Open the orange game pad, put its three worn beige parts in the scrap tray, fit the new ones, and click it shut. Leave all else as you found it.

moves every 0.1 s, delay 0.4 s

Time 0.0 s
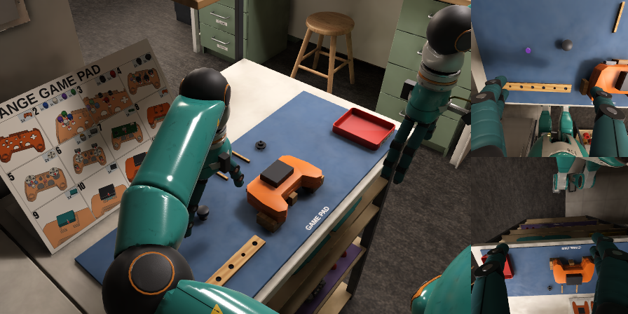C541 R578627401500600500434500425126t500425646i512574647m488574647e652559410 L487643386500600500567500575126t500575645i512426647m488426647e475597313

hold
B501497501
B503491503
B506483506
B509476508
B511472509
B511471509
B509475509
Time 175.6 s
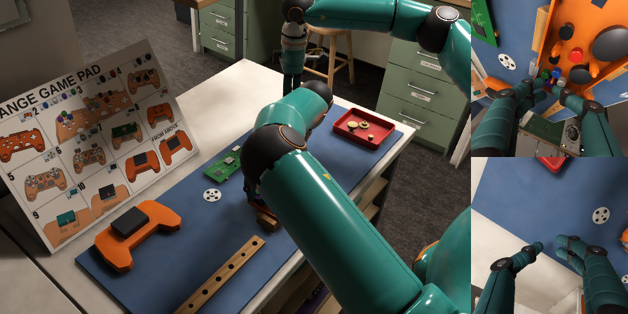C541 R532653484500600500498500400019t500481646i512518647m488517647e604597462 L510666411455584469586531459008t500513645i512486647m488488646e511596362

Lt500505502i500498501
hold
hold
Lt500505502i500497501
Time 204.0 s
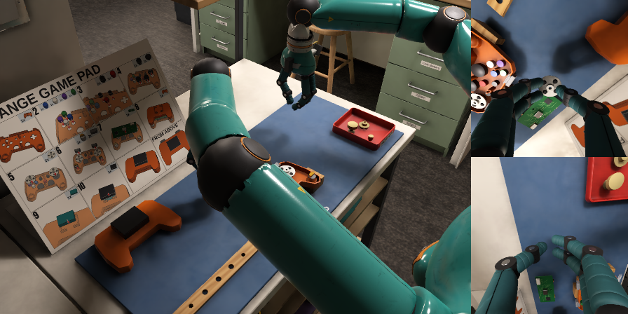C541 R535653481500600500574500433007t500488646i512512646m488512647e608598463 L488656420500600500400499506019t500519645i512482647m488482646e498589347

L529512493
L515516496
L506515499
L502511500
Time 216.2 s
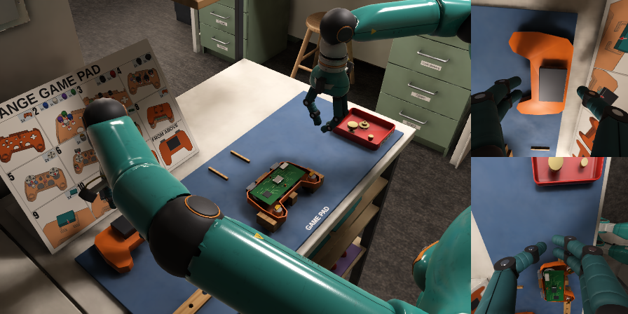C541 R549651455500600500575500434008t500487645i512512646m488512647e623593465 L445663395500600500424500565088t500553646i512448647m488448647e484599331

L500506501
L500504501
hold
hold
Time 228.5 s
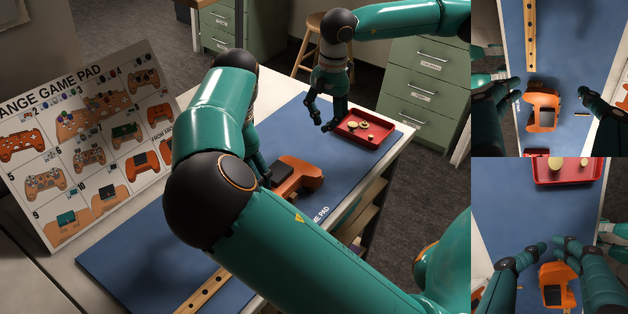C541 R549650455500600500575500434008t500487645i512512646m488512647e623593465 L497641395500600500425500566090t500554645i512447646m488447646e491575321

hold
hold
hold
hold
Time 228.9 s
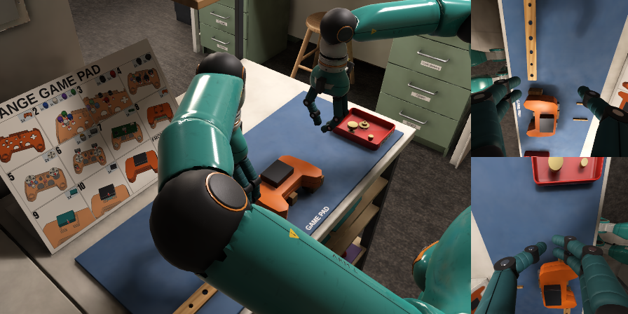C541 R549650455500600500575500434008t500487645i512512646m488512647e623593465 L493640391500600500425500566090t500554645i512447646m488447646e490575317

hold
hold
hold
hold
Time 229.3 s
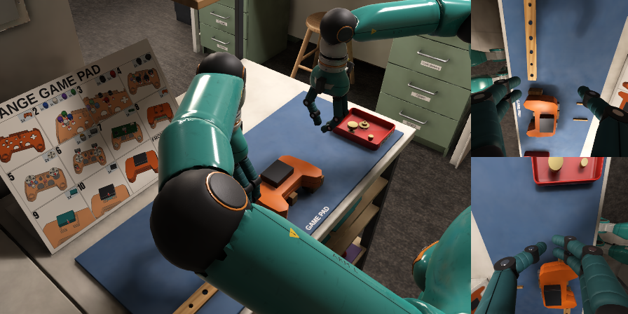C541 R549651455500600500575500434008t500487645i512512646m488512647e623593465 L493640391500600500425500566090t500554645i512447646m488447646e490575317

hold
hold
hold
hold
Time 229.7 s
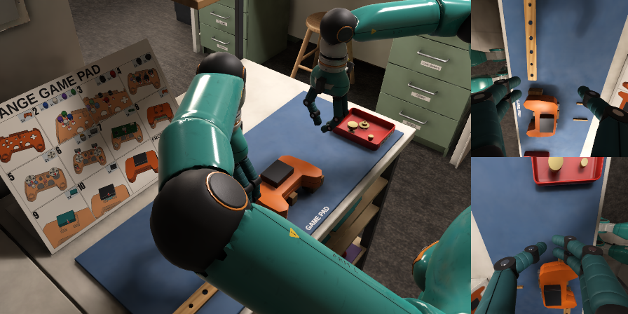C541 R549651455500600500575500434008t500487645i512512646m488512647e623593465 L493640391500600500425500566090t500554645i512447646m488447646e490575317

done
